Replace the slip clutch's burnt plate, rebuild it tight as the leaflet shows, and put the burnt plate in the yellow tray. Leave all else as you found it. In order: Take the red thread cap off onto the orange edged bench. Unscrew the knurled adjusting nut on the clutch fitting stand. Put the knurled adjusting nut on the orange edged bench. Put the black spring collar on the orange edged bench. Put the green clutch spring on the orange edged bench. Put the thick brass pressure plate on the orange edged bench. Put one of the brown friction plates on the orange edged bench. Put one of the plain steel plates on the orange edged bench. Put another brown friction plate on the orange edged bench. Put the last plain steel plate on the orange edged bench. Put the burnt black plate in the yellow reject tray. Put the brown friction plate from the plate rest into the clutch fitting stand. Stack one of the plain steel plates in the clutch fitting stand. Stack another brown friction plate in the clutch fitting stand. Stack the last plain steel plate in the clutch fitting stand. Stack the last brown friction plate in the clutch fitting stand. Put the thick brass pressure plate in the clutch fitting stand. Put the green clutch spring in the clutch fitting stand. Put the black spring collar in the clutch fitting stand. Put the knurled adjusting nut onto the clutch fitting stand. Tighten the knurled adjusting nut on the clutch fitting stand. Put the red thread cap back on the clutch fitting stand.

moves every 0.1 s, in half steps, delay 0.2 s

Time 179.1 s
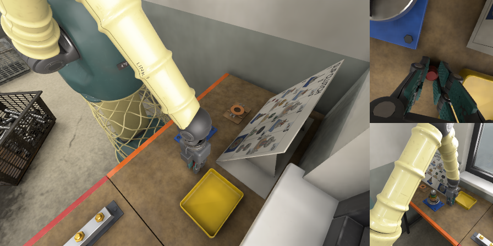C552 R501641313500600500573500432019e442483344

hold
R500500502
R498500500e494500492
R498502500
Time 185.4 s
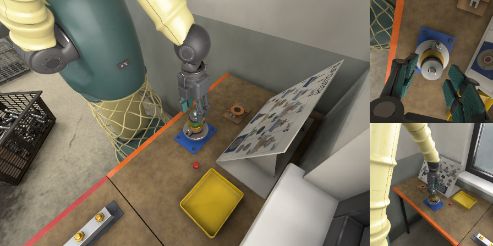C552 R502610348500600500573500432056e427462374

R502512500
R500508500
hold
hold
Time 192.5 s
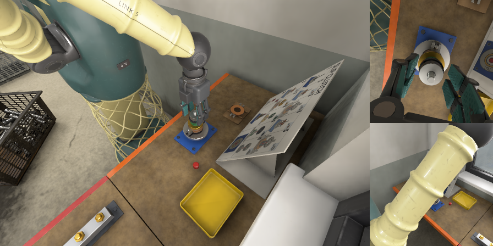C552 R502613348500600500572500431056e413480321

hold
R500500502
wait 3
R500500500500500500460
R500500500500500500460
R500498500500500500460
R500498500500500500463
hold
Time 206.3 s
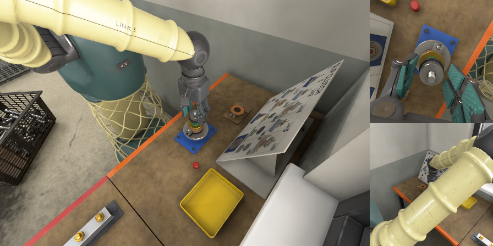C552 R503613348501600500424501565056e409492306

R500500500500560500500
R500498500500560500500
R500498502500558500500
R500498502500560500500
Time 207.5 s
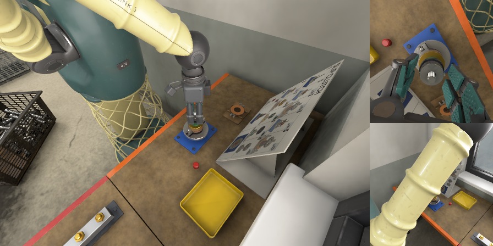C552 R503613348501600500505500600056e413477325

R500500502500500500460
R500498502500500500460
R500498502500500500460
R500500500
hold
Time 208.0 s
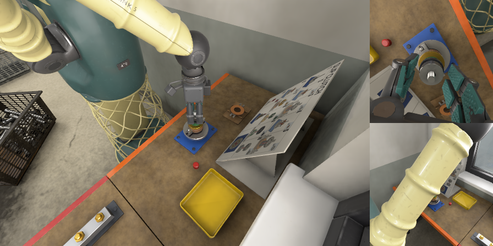C552 R503613348501600500505500600056e413477325

R500500500500500500460
R500500500500500500463
hold
hold
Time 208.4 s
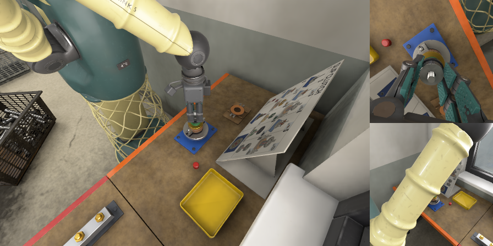C552 R503613348501600500505500600037e413477325

hold
hold
hold
R500498500
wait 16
R500498500500482500500
R500498502500450500500
R500498502500428500500
R500498500500422500500
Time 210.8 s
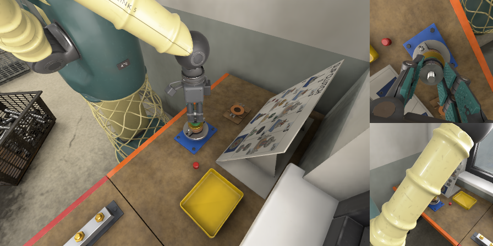C552 R503613348501600500500500600037e413478324

R498498500500422500500
R498498498500422500500
R498498500500424500500
R498498500500422500500
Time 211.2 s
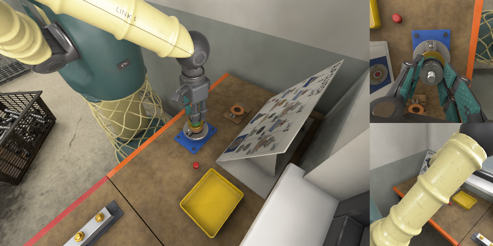C552 R502613348501600500439500580037e409487311

R500498500500422500500
R500498500500422500500
R500498500500424500500
R500498500500422500500
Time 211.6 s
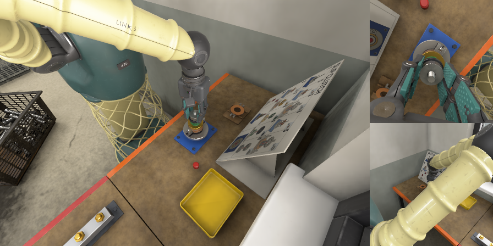C552 R502613348500600501405500531037e408495303

R500498500500422500500
R498498500500422500500
R498498500500422500500
R500498500500422500500
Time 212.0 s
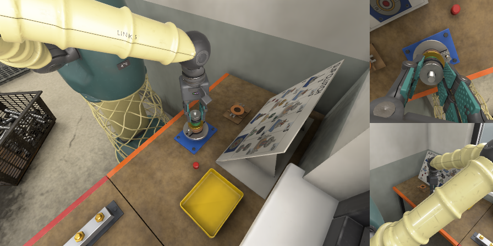C552 R502613348500600501404500473037e407502298

R500498502500422500500
R500498502500424500500
R500498502500422500500
R500498500500422500500
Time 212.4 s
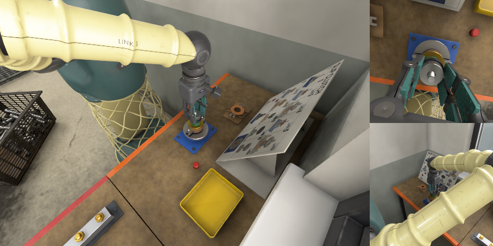C552 R502613348500600501430500428037e406506294

R500498500500422500500
R500498500500440500500
R500498502500472500500
hold
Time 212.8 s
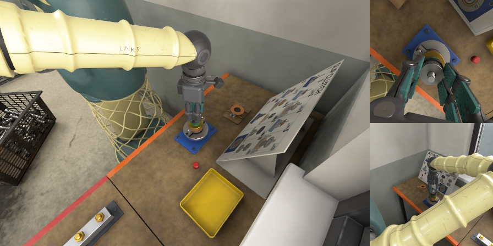C552 R502613348499600500483500401037e406512291

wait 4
R498496502
hold
R500500502
hold
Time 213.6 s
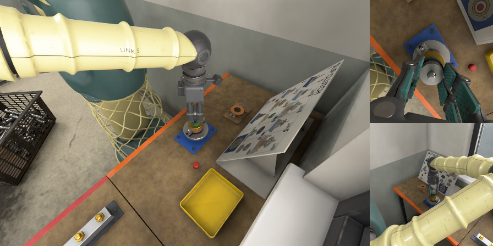C552 R502613348499600500495500400037e406513290

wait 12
R498500500
hold
hold
R500500500500500500519
hold
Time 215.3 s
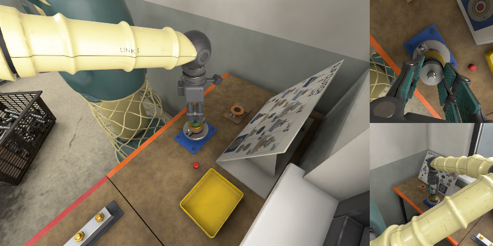C552 R502613348499600500495500400037e406513290

hold
hold
hold
hold
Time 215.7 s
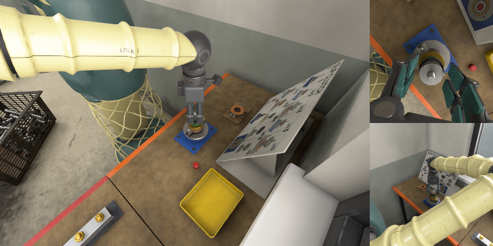C552 R502613348499600500495500400056e406513290

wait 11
R500498502500508500500
R500500502500530500500
R500500502500552500500
R500498502500560500500
R500498500500560500500
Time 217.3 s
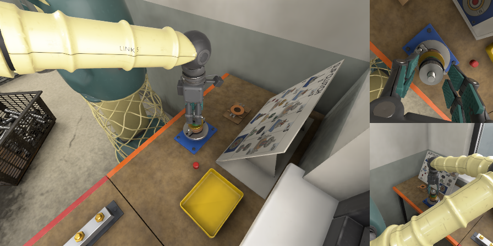C552 R502613348499600500480500402056e406511291

R500500500500560500500
R502500500500560500500
R502498502500560500500
R500498500500560500500
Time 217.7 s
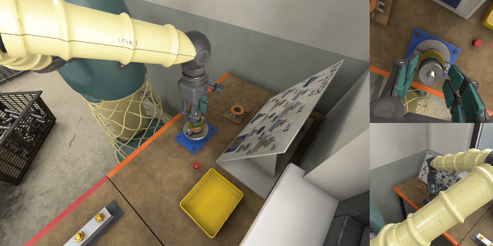C552 R502613348500600501438500422056e406505295

R500500500500560500500
R500500500500560500500
R500498500500560500500
R500498502500560500500
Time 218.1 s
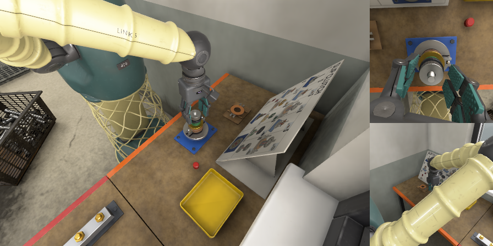C552 R502613348500600501409500458056e408498301

R500500502500560500500
R502500500500560500500
R500498500500560500500
R500498500500560500500
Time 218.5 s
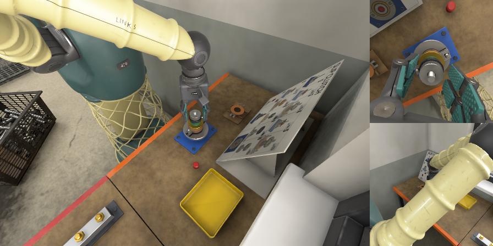C552 R502613348500600501400500503056e409490308

R500498502500560500500
R500500502500560500500
R500500500500558500500
R498500500500560500500
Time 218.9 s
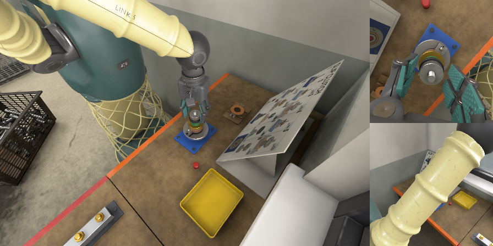C552 R502613348501600501412500548056e411483317

R500498500500560500500
R500498500500560500500
R500500500500560500500
R500500502500560500500
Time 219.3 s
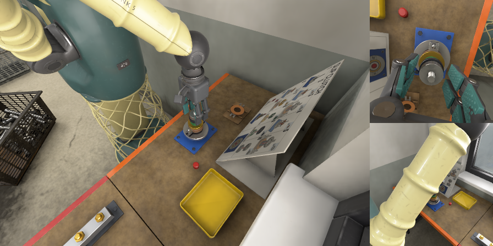C552 R502613348501600501443500582056e413476327

R500500502500560502500
R500498500500560500500
R500500500500552500500
R500500500500528500500
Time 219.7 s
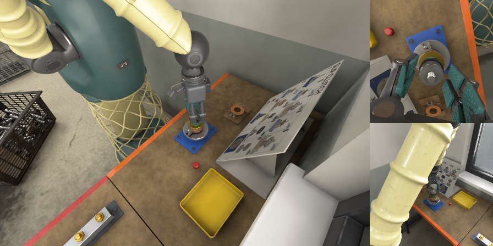C552 R502613348501600500492500600056e418469342

R500500500
hold
hold
hold
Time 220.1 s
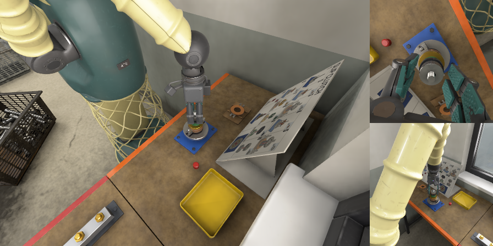C552 R502613348501600500505500600056e419468345

hold
hold
R500500500500500500460
R500500500500500500460
R500500500500500500460
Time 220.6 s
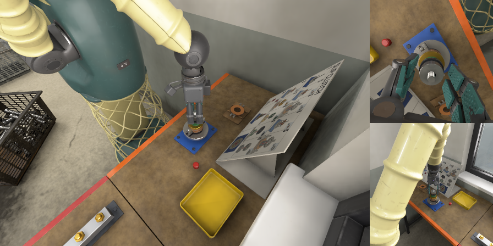C552 R502613348501600500504500600051e419468345

R500500500500500500490
R500500500500500500490
R500500500500500500490
hold
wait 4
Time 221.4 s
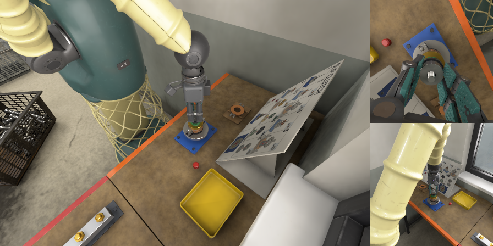C552 R502613348501600500504500600037e419468345

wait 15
R500498500500490500500
R500498500500462500500
R500498500498436500500
R500498500500426500500
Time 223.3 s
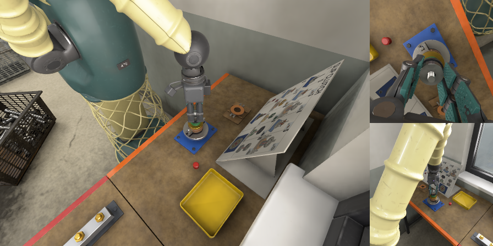C552 R502613348501600500497500600037e419468344

R500498500500424500500
R500498502500422500500
R500498502500420500500
R500498500500422500500
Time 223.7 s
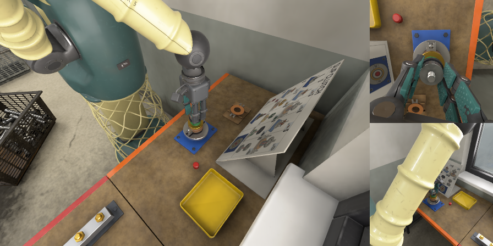C552 R502613348501600500438500579037e414475329

R500498500500424500500
R500498500502422500500
R500498500502422500500
R500498500502422500500
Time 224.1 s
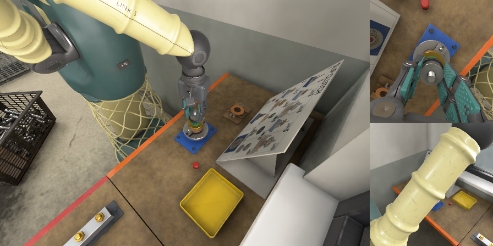C552 R502613348500600500405500530037e411483317

R500498500500424500500
R498498500500424500500
R498498500500422500500
R498498500500422500500
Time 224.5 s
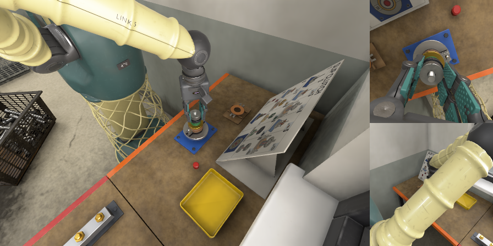C552 R502612348500600500404500472037e409491307

R500498502500422500500
R500498502500422500500
R500498502500422500500
R500498502500422500500
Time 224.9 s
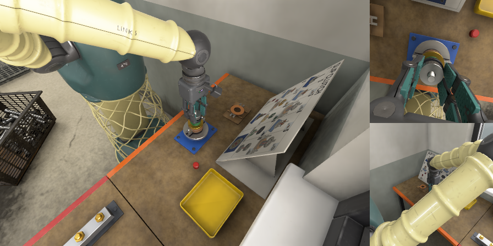C552 R502612348500600500437500422037e407498300

R500498502500422500500
R500498502500430500500
R500500502500460500500
hold
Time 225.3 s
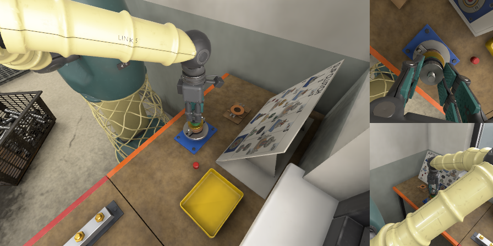C552 R502612348500600500484500401037e407503296

R500500502500498500500
hold
hold
hold
R500498500
hold
hold
R500500500
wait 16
R500500500500500500519
hold
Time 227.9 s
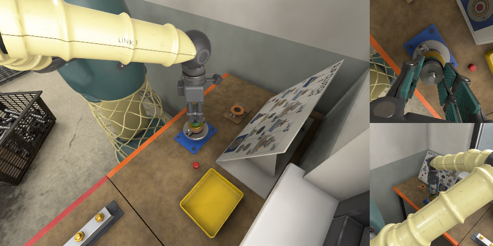C552 R502612348500600500495500400037e406505295

hold
hold
hold
hold
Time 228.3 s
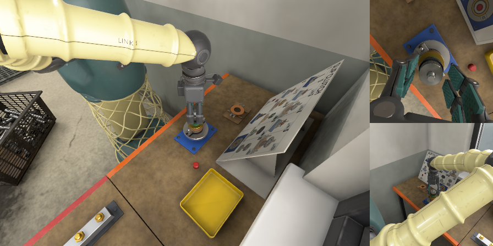C552 R502612348500600500495500400056e406505295

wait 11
R500500502500514500500
R500500502500538500500
R500498502500554500500
R500498500500560500500
R500500500500560500500
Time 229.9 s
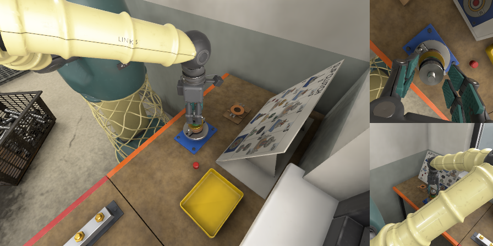C552 R502613348500600500476500403056e407502298

R502500500500560500500
R502498500500560500500
R500498500500560500500
R498500500500560500500
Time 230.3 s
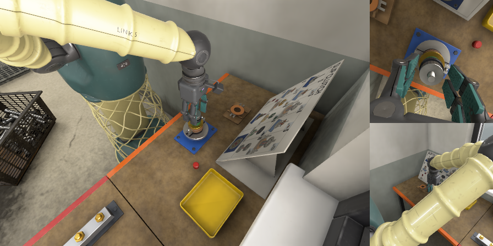C552 R503613348500600501435500424056e408495304

R500498500500560500500
R500498502500560500500
R500500502500560500500
R500500502500560500500
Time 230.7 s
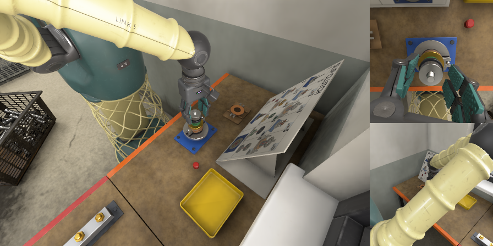C552 R502612348500600501410500456056e409489309

R500500500500560500500
R502498500500560500500
R502498502500560500500
R500500500500560500500
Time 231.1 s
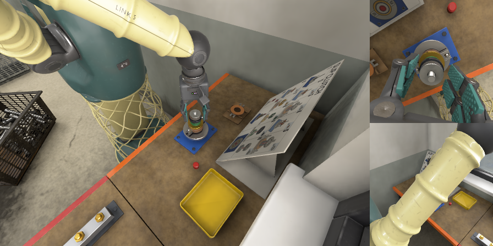C552 R502613348501600501400501507056e412480320

R498500500500558500500
R500498500500558500500
R500500500500560500500
R500500500500560500500
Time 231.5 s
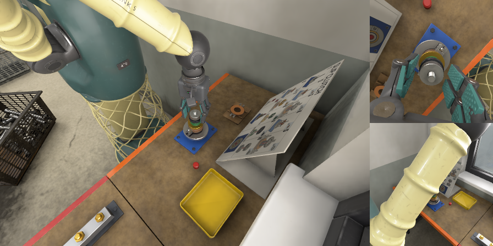C552 R502612348501600501414501551056e414474330

R500500502500560502500
R500498502500560500500
R500498502500558500500
R500498500500558500500
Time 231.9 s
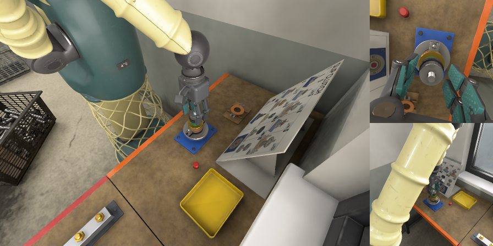C552 R502612348501600501441500581056e417470339

R500500500500560500500
R500500500500560500500
R500500500500546500500
R500500500500522500500
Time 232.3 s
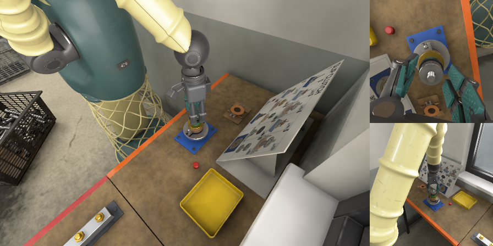C552 R503612348501600500489500599056e422465353

hold
hold
hold
hold
